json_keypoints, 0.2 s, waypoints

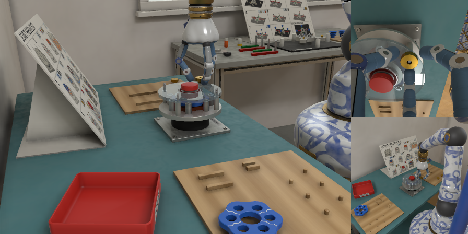R 393 -198 112, 1 0 -100, -86 52 -1, 34, tips 0 -25 146, 21 12 146, -22 13 147. Base. Camera 758 666 361, -30 -88 -36, -94 33 -3
{"arm": {"points": [391.9, -197.6, 231.6, 415.8, -211.6, 111.8, 369.8, -183.9, 111.4], "thumb": [0.0, -24.7, 146.3], "index": [21.2, 12.3, 146.5], "middle": [-22.0, 12.7, 146.8]}, "base": [0.0, 0.0, 0.000]}

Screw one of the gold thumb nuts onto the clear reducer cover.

{"arm": {"points": [391.7, -197.3, 231.5, 409.7, -207.8, 111.7, 375.9, -187.1, 111.3], "thumb": [0.0, -17.8, 146.3], "index": [14.8, 8.1, 146.5], "middle": [-14.0, 8.0, 146.9]}, "base": [0.1, 0.2, 0.000]}
